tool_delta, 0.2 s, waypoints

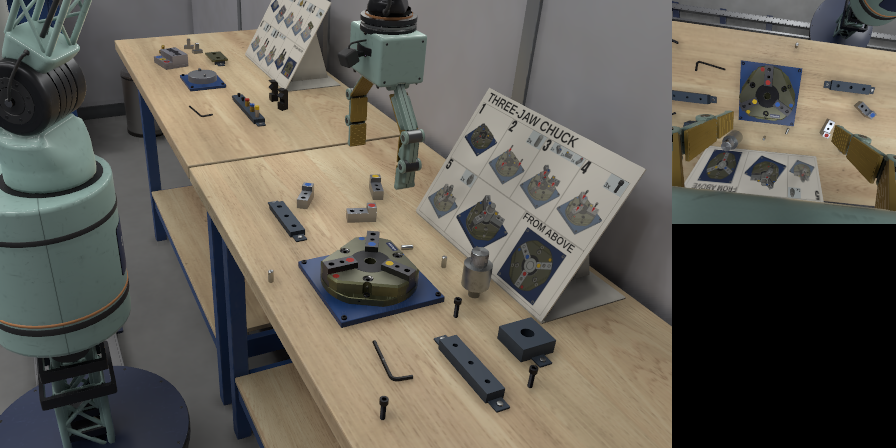R 91 509 1098, 0 100 0, -39 0 92, 176. Base. Camera 717, 1 50 87, 100 -3 0

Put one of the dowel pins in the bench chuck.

R500500521 B500500500
